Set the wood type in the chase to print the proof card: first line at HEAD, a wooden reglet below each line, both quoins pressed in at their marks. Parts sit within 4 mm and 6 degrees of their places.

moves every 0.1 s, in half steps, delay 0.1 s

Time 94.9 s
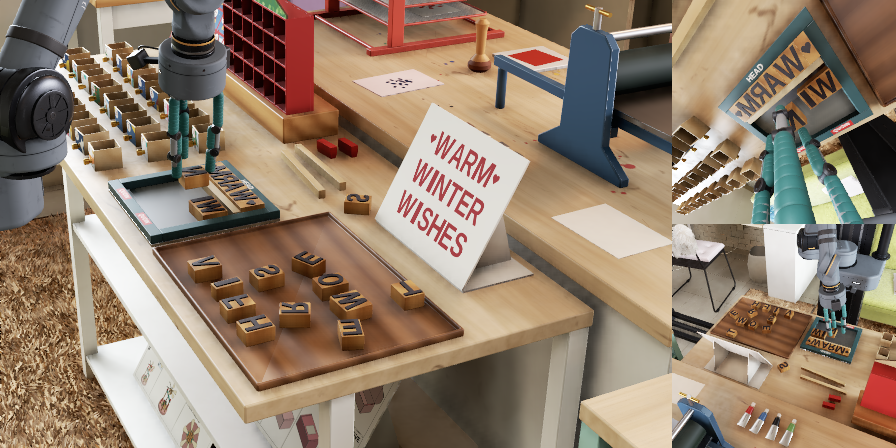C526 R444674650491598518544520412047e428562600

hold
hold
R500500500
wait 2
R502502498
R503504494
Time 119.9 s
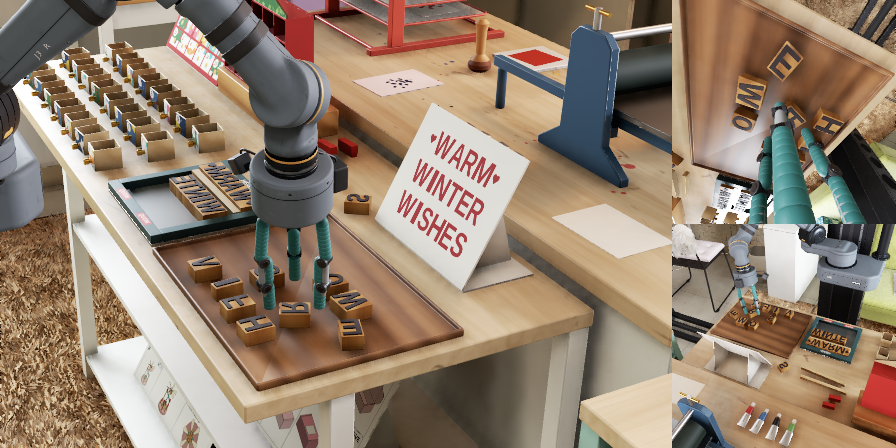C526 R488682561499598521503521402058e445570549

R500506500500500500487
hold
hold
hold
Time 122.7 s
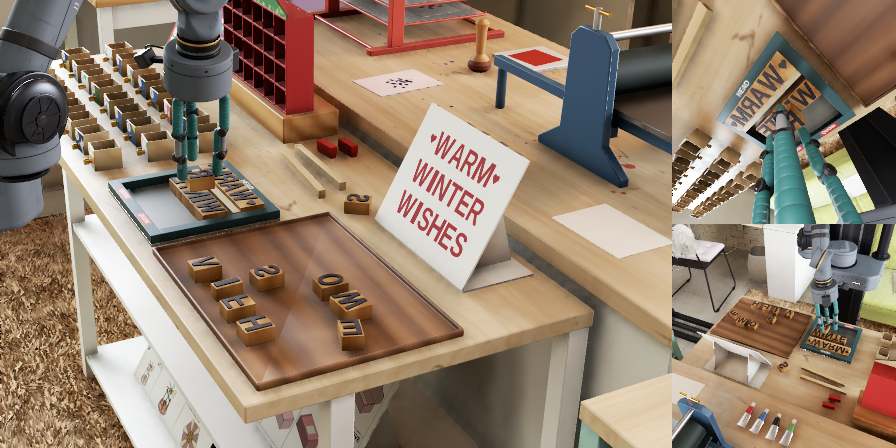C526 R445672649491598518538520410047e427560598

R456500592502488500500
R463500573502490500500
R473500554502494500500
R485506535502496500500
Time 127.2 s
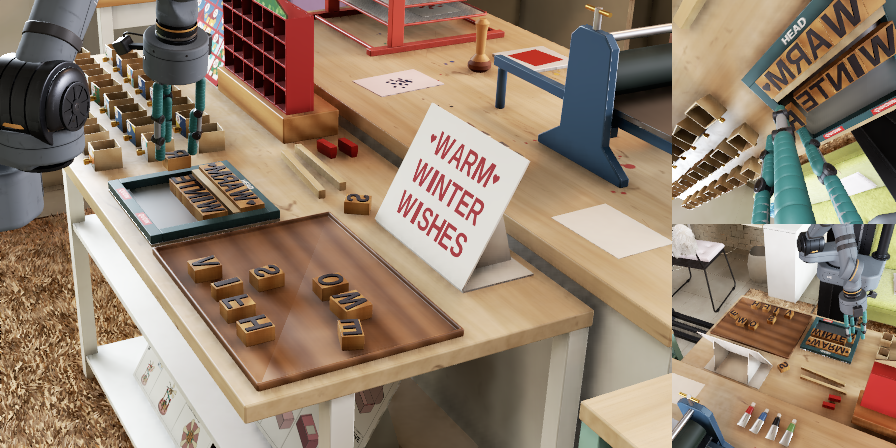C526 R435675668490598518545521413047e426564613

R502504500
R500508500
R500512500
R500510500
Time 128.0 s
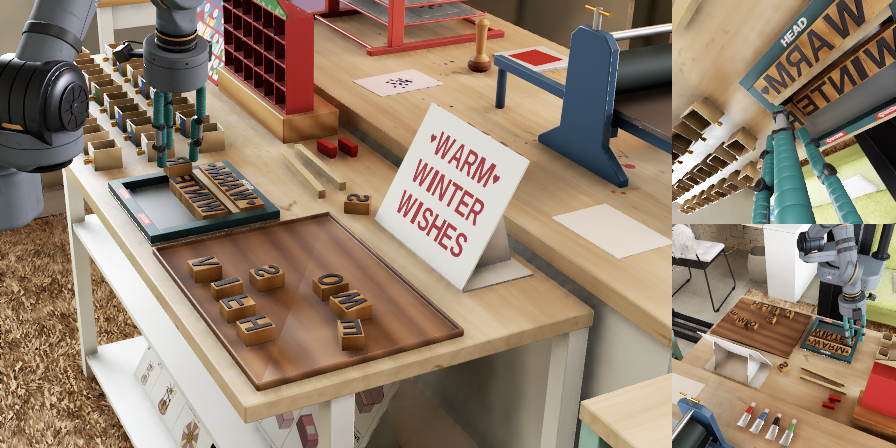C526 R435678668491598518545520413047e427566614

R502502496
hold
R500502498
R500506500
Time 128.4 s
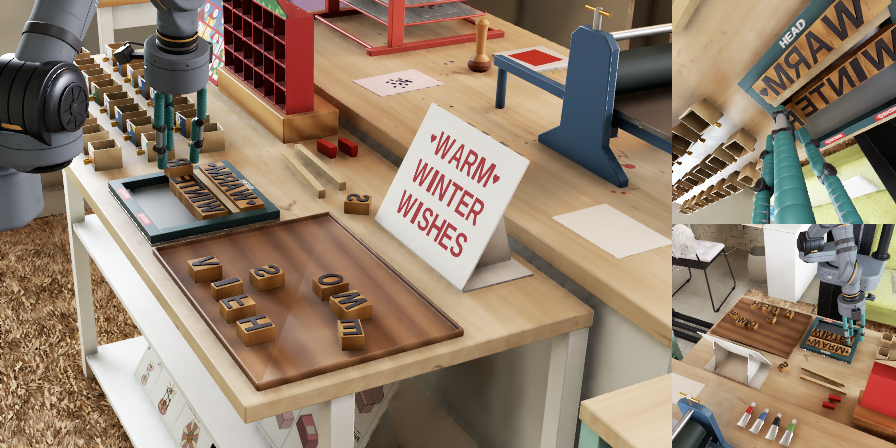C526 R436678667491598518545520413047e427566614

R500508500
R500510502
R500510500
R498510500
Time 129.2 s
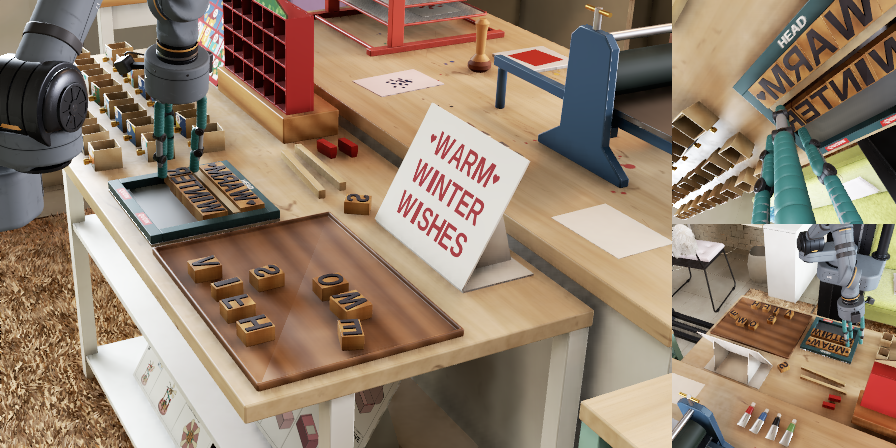C526 R436682668491598518545520413047e427568616

hold
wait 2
R500500500500500500514
R500500500500500500507
hold
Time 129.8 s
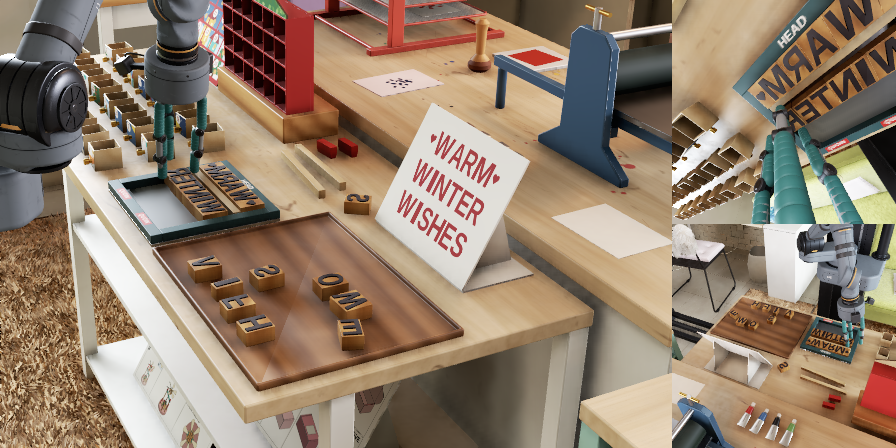C526 R436682668491598518545520413054e427568616

hold
hold
R500498500
R500492500
R504478502500504500500
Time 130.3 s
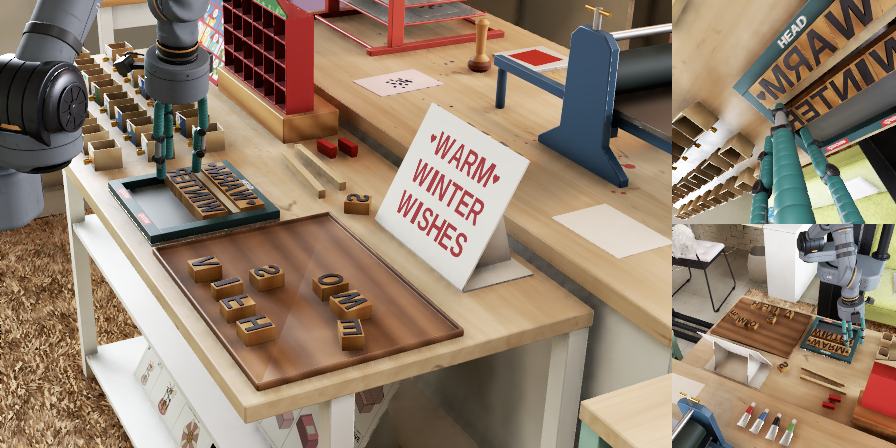C526 R436682668491598518545520413054e427567615

R508462505500508500474
R517446510498518500500
R529434517496530500500
R540426526494544499500
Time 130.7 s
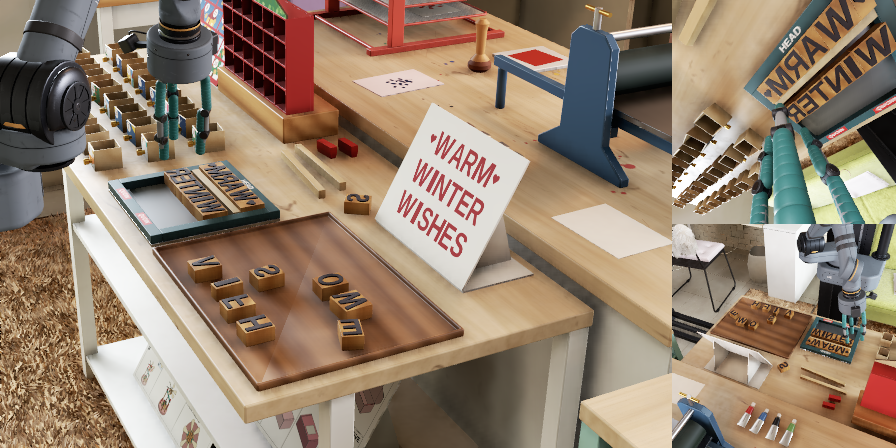C526 R439670670493598518532519407054e427562612

R549424531492554499500
R555424533492560499500
R561422536490564499500
R563424534490566499500e519506540
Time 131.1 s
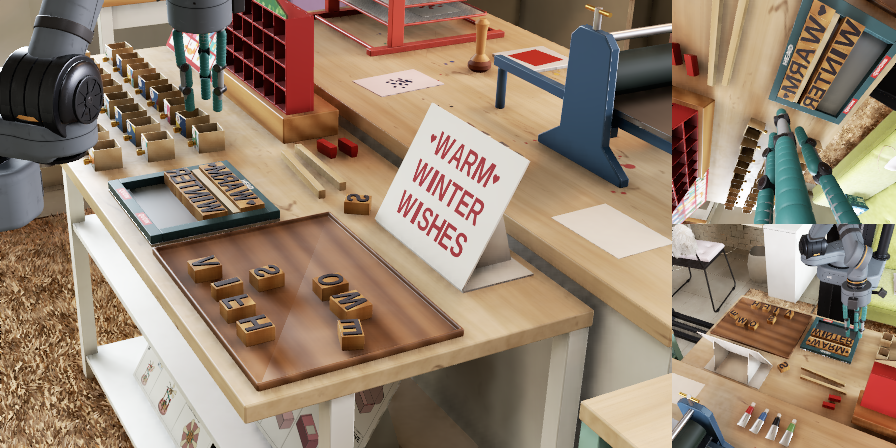C526 R453651678501599512483512402028e429560616

R563424536492566501500e524512546
R563426534492566503500e529514557
R563428534492566503500e532516569
R563440536492566503500e533524575
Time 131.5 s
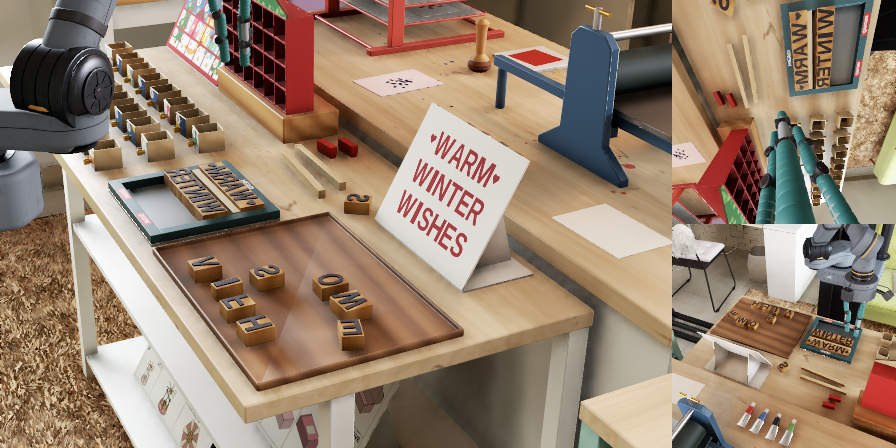C526 R466635685503600505438506422028e435563627

R559456533494564503500
R556482529496558504500
R548512524496550504500
R537546517496538504500
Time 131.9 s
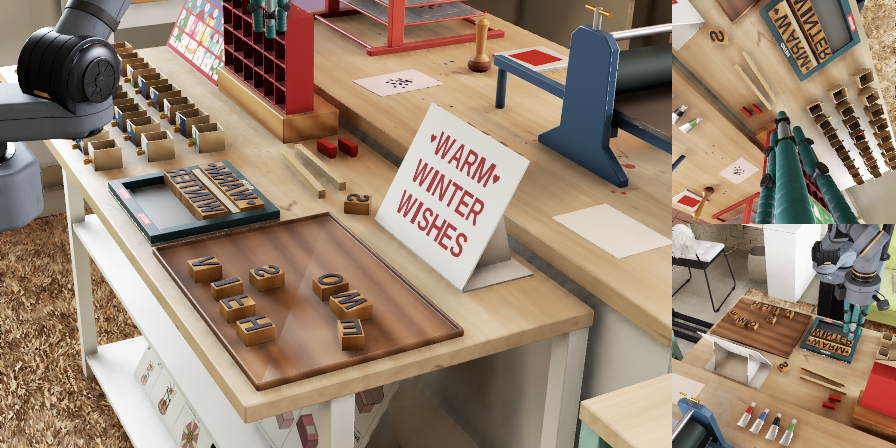C526 R477633691500600501411500454028e443570642

R525572512498524502500
R513588507500512500500
R506596503502506498500
R502598502e511538489
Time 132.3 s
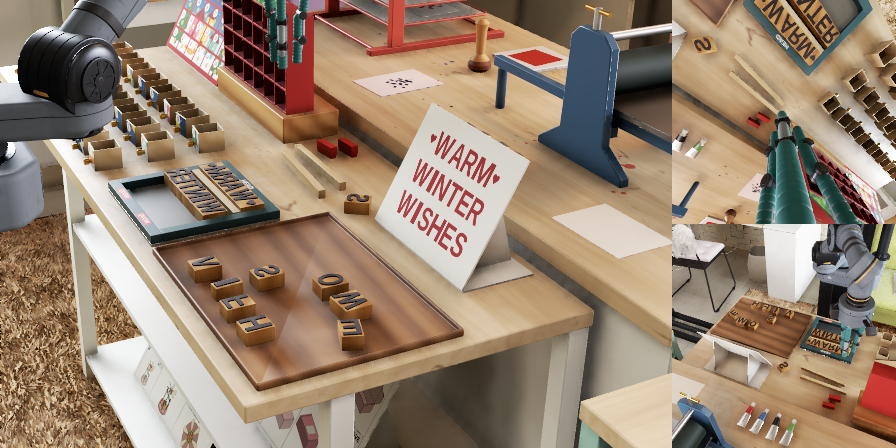C526 R480650692500600499408499462028e447577644

R500598502
R500596502
R500588500
R498576500
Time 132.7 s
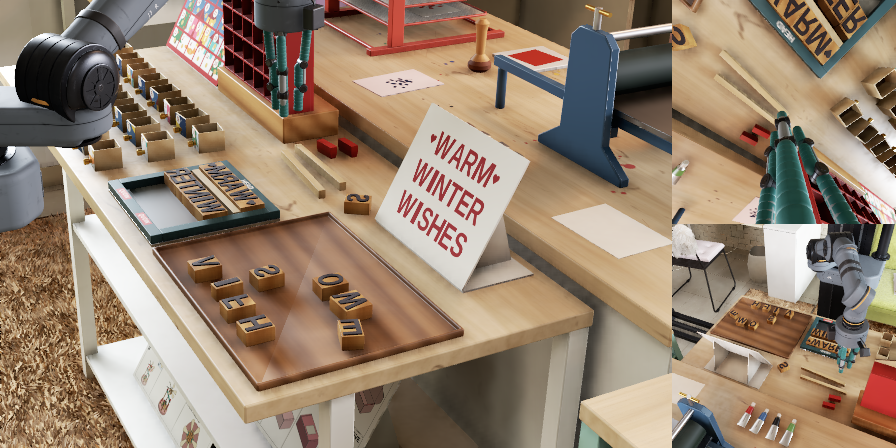C526 R480670692500600500408500462028e449586643

R498562500
R500544500
R500530500500500500500
R500516500
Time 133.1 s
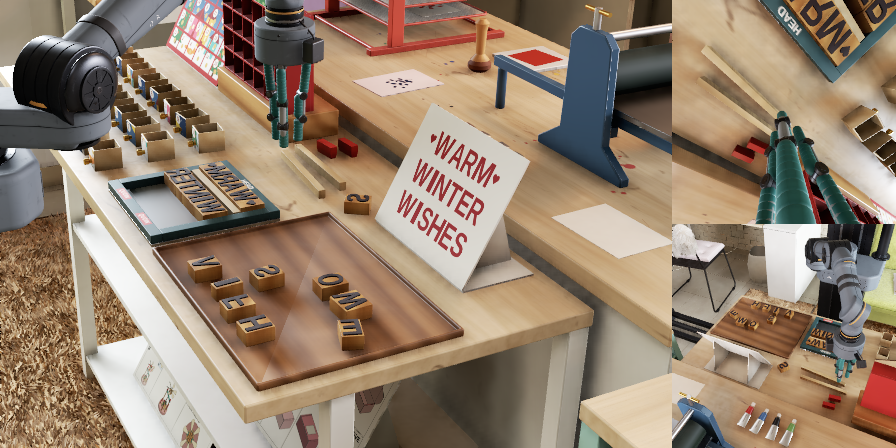C526 R480681692500600500408500462028e450591644

R500506502
R500502500
hold
hold
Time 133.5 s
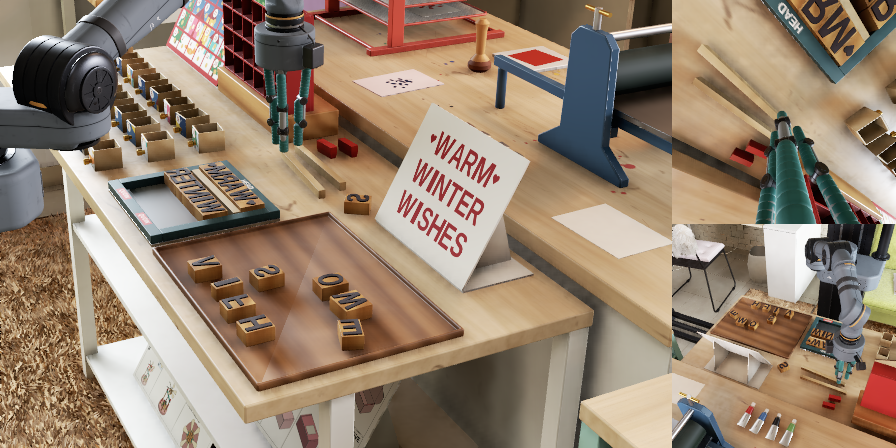C526 R480682692500600500408500462028e450591644

hold
R498502502
R498506502
R498510502
R500514500
R500518500
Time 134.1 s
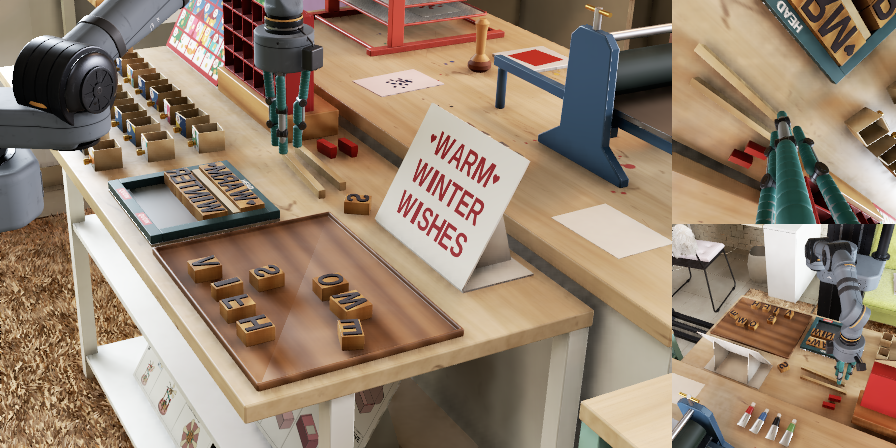C526 R480684692500600500408500462028e450593645

R500518500
R500512500
R502506500500500500491
hold
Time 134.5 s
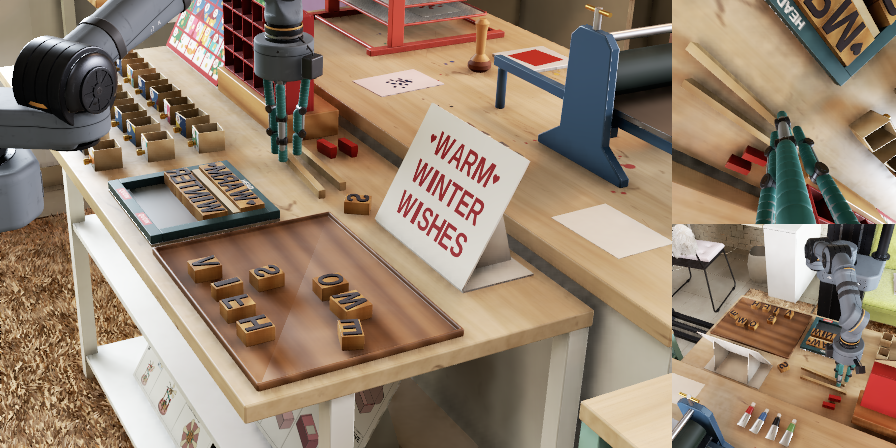C526 R479686692500600500408500462028e450594645

hold
hold
R500498500500500500490
R500492498
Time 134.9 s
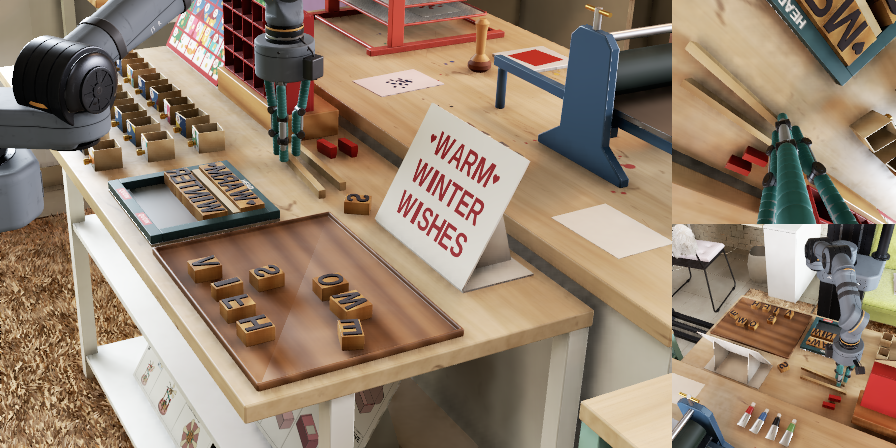C526 R480687693500600500408500462020e450594645

R498484498
R491470493500498500500
R479460486
R455454470502498502500
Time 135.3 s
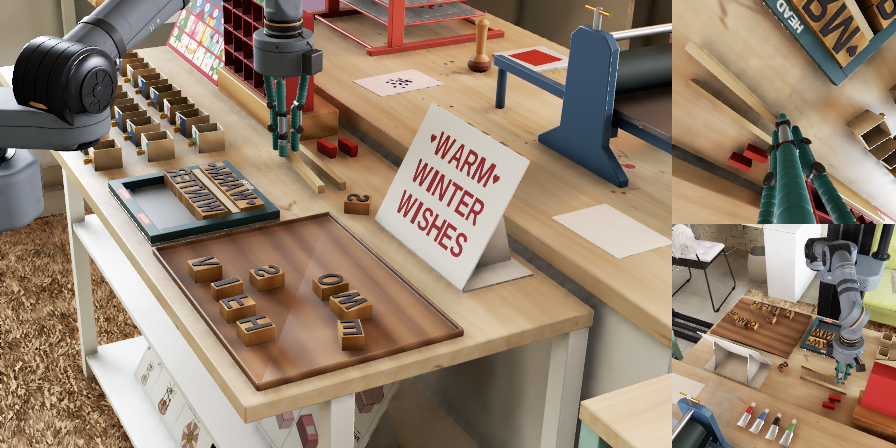C526 R478682692500600500408500461019e448589642

R430456454504496502500
R411464438504496504500e449448425
R398476431503496506500
R394488430503496506500
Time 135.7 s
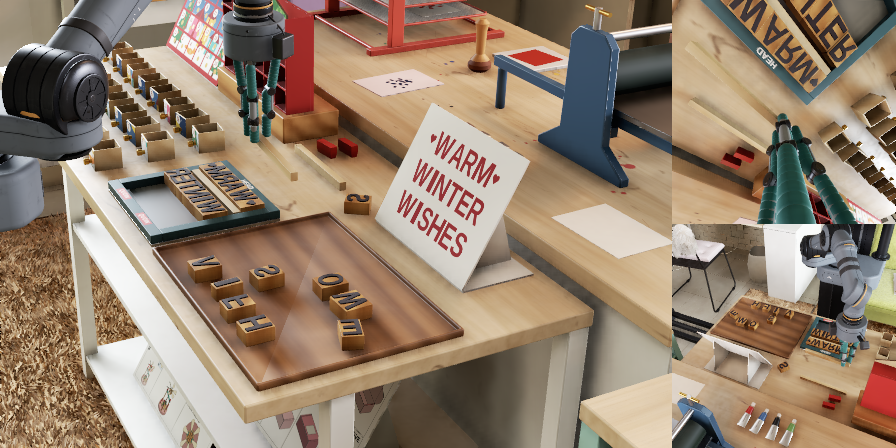C526 R463673681499600504409501459019e437577626

R392496430501494506500
R396500430501494506500
R403502435502496504500
R426504449502498504500
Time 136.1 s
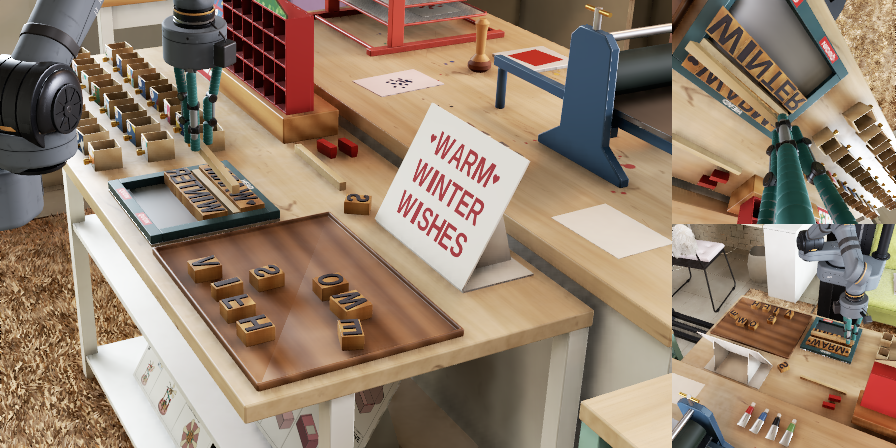C526 R440672665497600507411500455019e423567611

R453506468500498504500
R477508486
R492508495
hold
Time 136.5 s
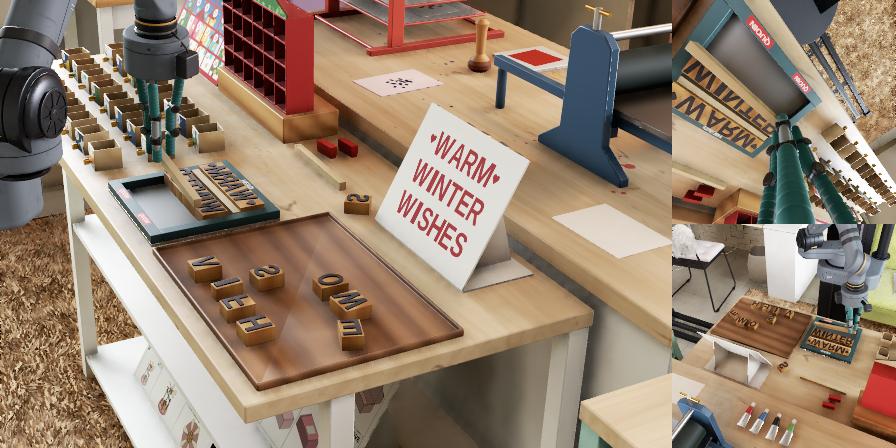C526 R431674659495600507411499454019e419566608

R500502500
hold
hold
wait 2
R498502502500500498500
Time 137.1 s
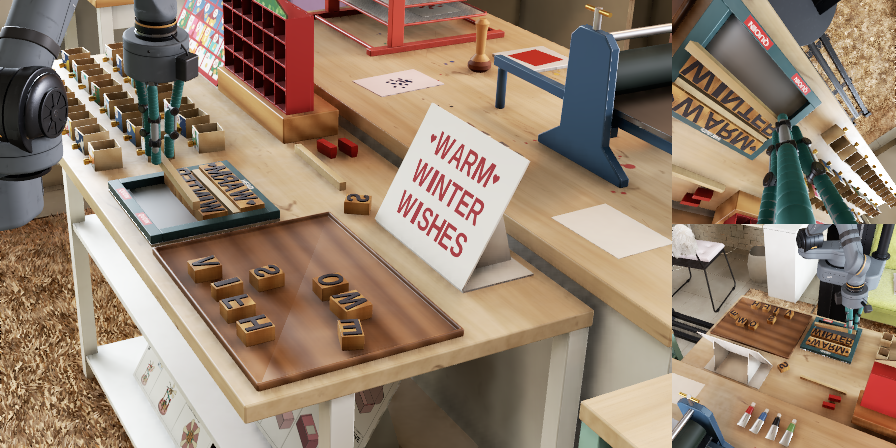C526 R431674659495600507411498454019e419566608

R498508504
R500516502500500498500
R502522502
R500524500
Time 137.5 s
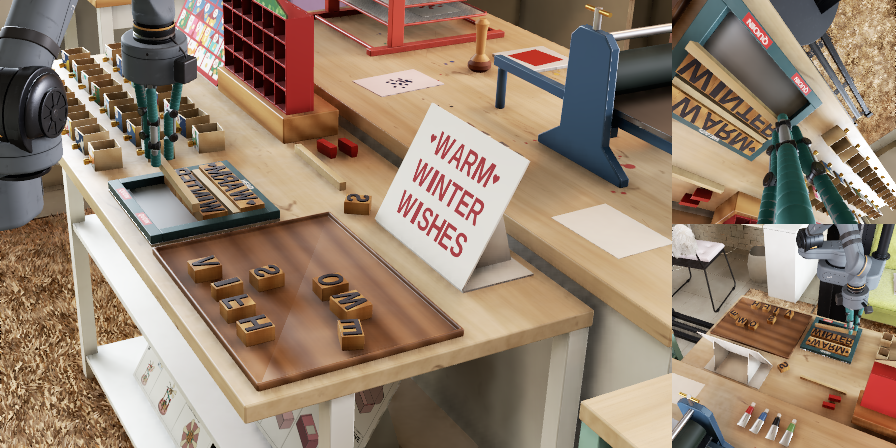C526 R430677659496600507411500454019e419567610

R500522500
R500516500
R502510500
R504506500
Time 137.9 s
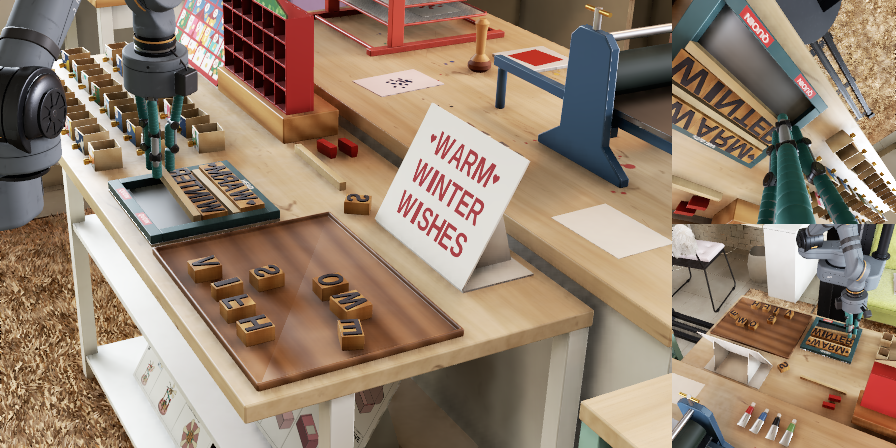C526 R430681660496600507411500454019e420569611

R508504503
R510502505
R510500505
R510500505
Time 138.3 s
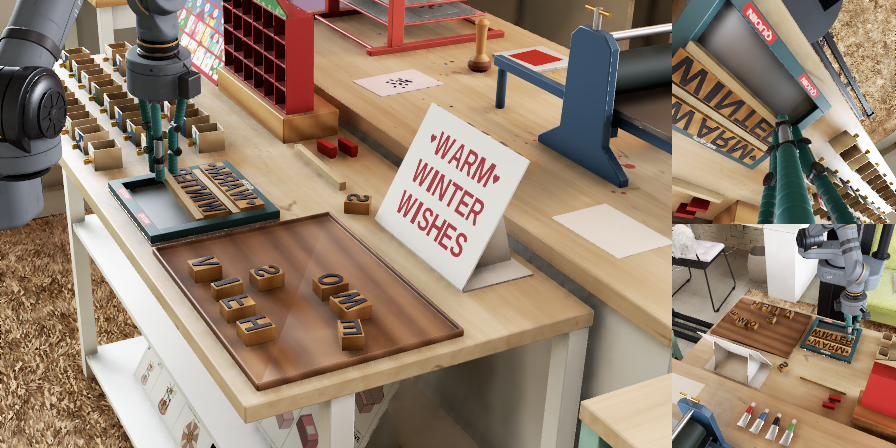C526 R432682660496600507411500454019e421570612

R508500503500498500500
R504502498
R502502496
hold
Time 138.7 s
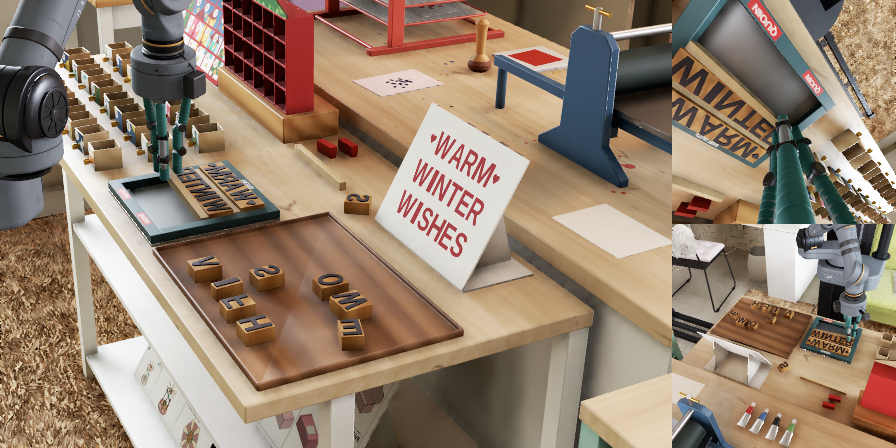C526 R433682660496600507411499454019e422570612

hold
R502500498500500500514
R502500498500500500509
hold
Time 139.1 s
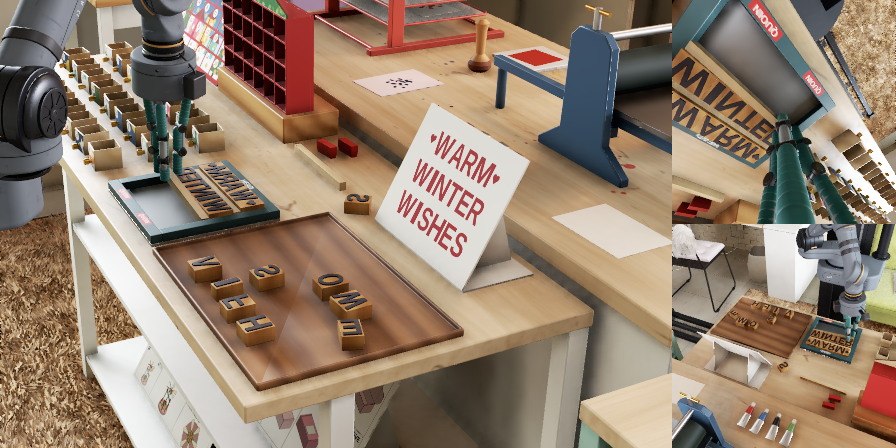C526 R433682660496600507411500454024e422570612

hold
R500496500
R500490498
R507484489500504498529
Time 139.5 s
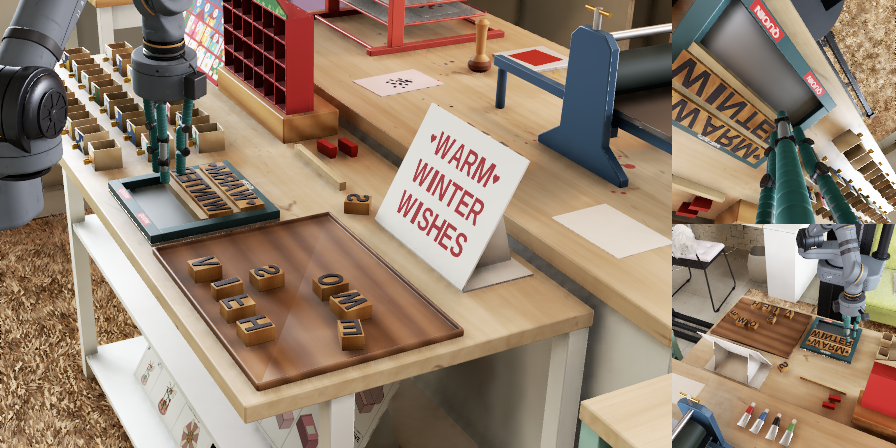C526 R434681660496600507411500454029e422569612

R516478477500510498500
R527480462500516498500
R543486448500524496500
R557494427498532496500
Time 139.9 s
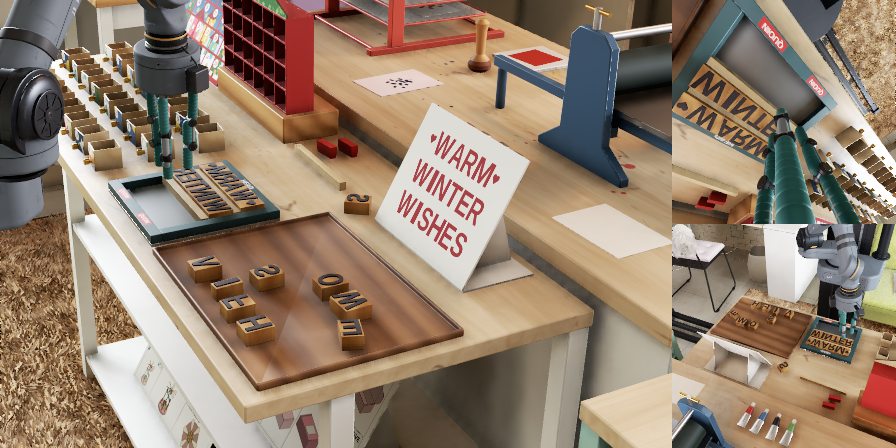C526 R440677652499600508406502465049e422566604

R568498410498540496500e507492440
R577500399499544494500e508496436
R580498391497548492500
R582500391497548492500
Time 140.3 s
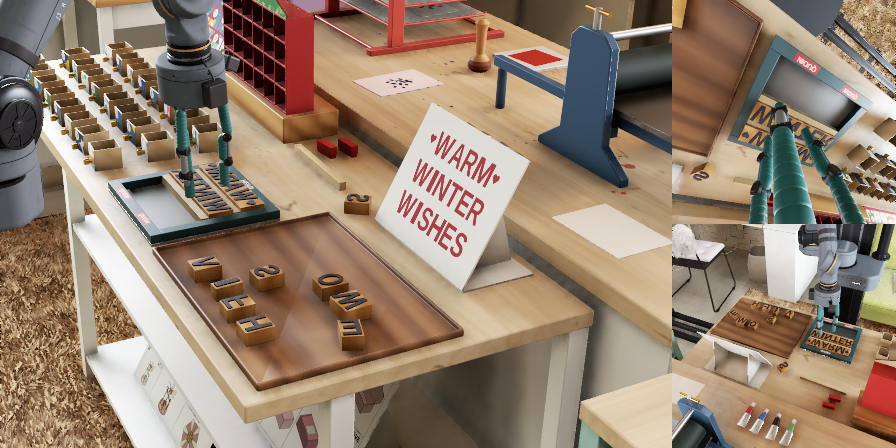C526 R454677633504600507400505492058e424564591

R584500389497550494500
R584500389495548493500
R584500387495548493500
R584500389493550493500
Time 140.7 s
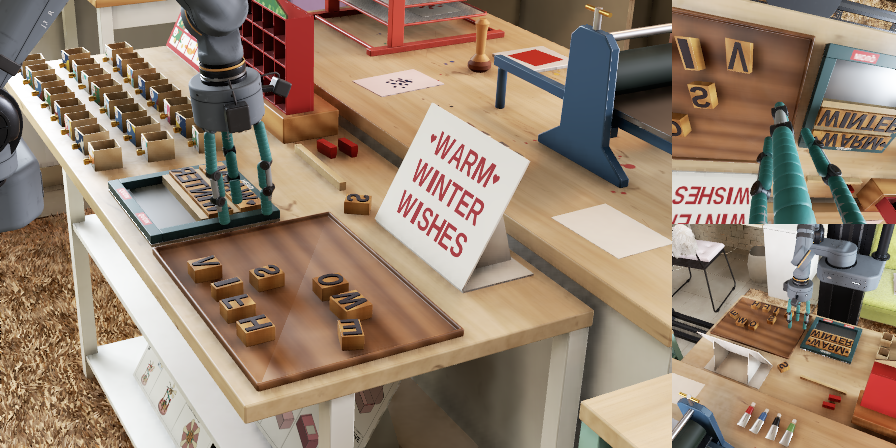C526 R472677609511599501405510529058e429565580

R584500389493550493500
R586500389492550495500e537526463
R584500391492548495500
R578500397492546495500
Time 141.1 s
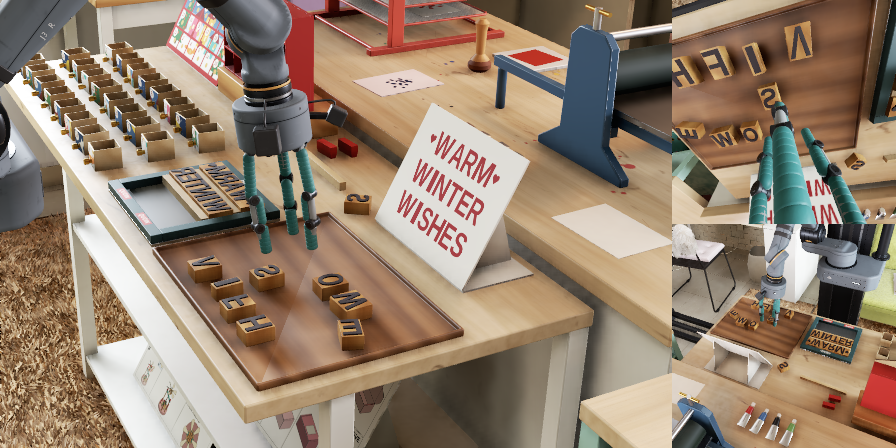C526 R492676582512599491426515565058e438569571

R570500410492542495500
R561500425492534495500
R550500440494528497500
R534500459496520498500
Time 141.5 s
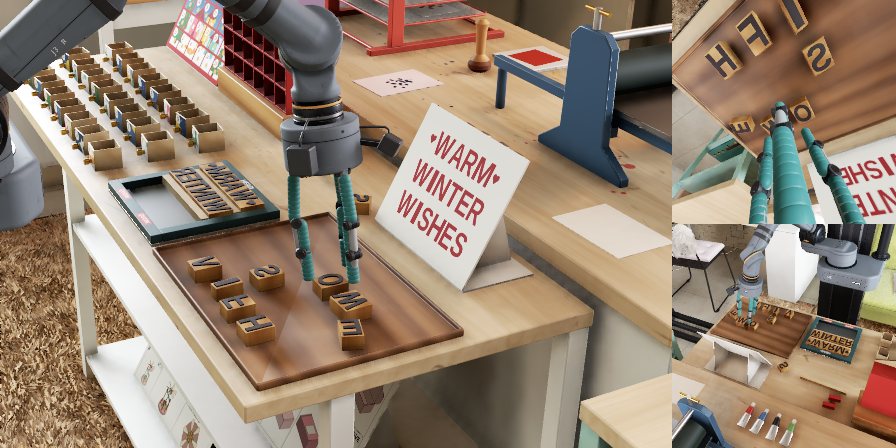C526 R504677566511598485444518581058e448574565

R520504476496510498500
R511504489496504498500
R506504497498502498500
R502504500
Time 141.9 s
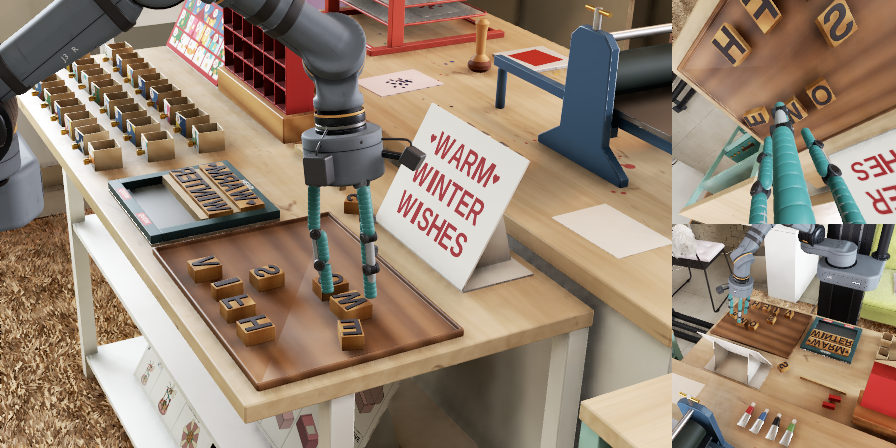C526 R509677561510598482451521585058e450576565

R500504500500500500500
hold
hold
R500500500
